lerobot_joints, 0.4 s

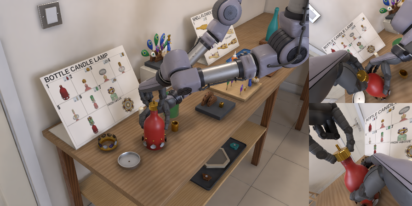R joints 2 -9 41 117 -30 -73, 381 43 90, 22 83 -50, 97 -26 0, 73, tips 15 4 125, 25 93 127, 5 93 125, -15 90 122, -37 90 109. L joints -9 -5 86 -153 54 121, 383 47 187, 0 0 -100, -70 71 0, 28, tips 15 -24 124, 22 -68 125, 5 -67 125, -12 -42 56, -28 -40 51. Torso joints 707. Base. Camera 456 899 742, -7 -84 -54, -100 9 -1
{"right_j1.pos": 2.3, "right_j2.pos": -8.6, "right_j3.pos": 41.3, "right_j4.pos": 117.2, "right_j5.pos": -29.6, "right_j6.pos": -73.4, "right_grip.pos": 76, "right_thumb_x.pos": 15.2, "right_thumb_y.pos": 4.4, "right_thumb_z.pos": 125.1, "right_index_x.pos": 24.6, "right_index_y.pos": 92.5, "right_index_z.pos": 126.5, "right_middle_x.pos": 5.0, "right_middle_y.pos": 93.1, "right_middle_z.pos": 125.3, "right_ring_x.pos": -14.6, "right_ring_y.pos": 90.1, "right_ring_z.pos": 121.5, "right_little_x.pos": -37.0, "right_little_y.pos": 89.7, "right_little_z.pos": 108.8, "left_j1.pos": -8.6, "left_j2.pos": -5.5, "left_j3.pos": 86.0, "left_j4.pos": -153.5, "left_j5.pos": 53.8, "left_j6.pos": 121.2, "left_grip.pos": 30, "left_thumb_x.pos": 14.9, "left_thumb_y.pos": -24.0, "left_thumb_z.pos": 124.2, "left_index_x.pos": 22.3, "left_index_y.pos": -67.8, "left_index_z.pos": 125.4, "left_middle_x.pos": 5.0, "left_middle_y.pos": -67.2, "left_middle_z.pos": 124.9, "left_ring_x.pos": -11.7, "left_ring_y.pos": -41.9, "left_ring_z.pos": 56.2, "left_little_x.pos": -27.6, "left_little_y.pos": -39.7, "left_little_z.pos": 51.4, "t1.pos": 707.0, "forward.pos": 0.0, "left.pos": 0.0, "turn_left.pos": 0.0}

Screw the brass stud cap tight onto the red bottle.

{"right_j1.pos": 2.4, "right_j2.pos": -8.6, "right_j3.pos": 41.3, "right_j4.pos": 117.5, "right_j5.pos": -29.5, "right_j6.pos": -73.7, "right_grip.pos": 61, "right_thumb_x.pos": 16.3, "right_thumb_y.pos": 34.7, "right_thumb_z.pos": 122.1, "right_index_x.pos": 23.7, "right_index_y.pos": 79.8, "right_index_z.pos": 126.8, "right_middle_x.pos": 5.0, "right_middle_y.pos": 81.8, "right_middle_z.pos": 124.6, "right_ring_x.pos": -14.7, "right_ring_y.pos": 85.6, "right_ring_z.pos": 121.7, "right_little_x.pos": -37.4, "right_little_y.pos": 89.6, "right_little_z.pos": 109.1, "left_j1.pos": -8.2, "left_j2.pos": -5.4, "left_j3.pos": 83.9, "left_j4.pos": -152.8, "left_j5.pos": 52.2, "left_j6.pos": 120.2, "left_grip.pos": 15, "left_thumb_x.pos": 16.2, "left_thumb_y.pos": -39.9, "left_thumb_z.pos": 120.3, "left_index_x.pos": 21.4, "left_index_y.pos": -59.3, "left_index_z.pos": 123.1, "left_middle_x.pos": 5.0, "left_middle_y.pos": -60.6, "left_middle_z.pos": 122.3, "left_ring_x.pos": -11.5, "left_ring_y.pos": -42.0, "left_ring_z.pos": 56.2, "left_little_x.pos": -27.3, "left_little_y.pos": -39.3, "left_little_z.pos": 52.0, "t1.pos": 706.9, "forward.pos": -0.1, "left.pos": -0.1, "turn_left.pos": 0.0}
